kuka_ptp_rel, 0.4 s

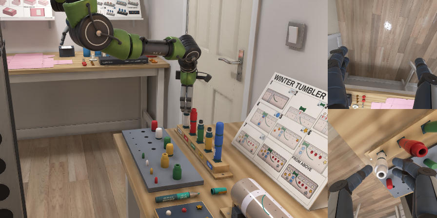R joints -11 10 74 33 -59 121, 548 -74 106, 0 -1 -100, -52 -86 1, 38, tips 0 -28 145, 12 27 146, -12 26 146. L joints 65 32 64 -38 -110 -74, 254 741 238, 0 0 -100, -100 0 0, 126, tips 0 75 145, 12 -74 147, -12 -74 147. Torso joints 842. Base. Camera 22 -1178 519, 34 88 -33, 93 -36 2

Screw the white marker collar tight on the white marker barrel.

R: PTP_REL {A1 1.40, A2 6.70, A3 -9.20, A4 3.86, A5 -19.17, A6 -28.88}
R: GRIP(38.2)
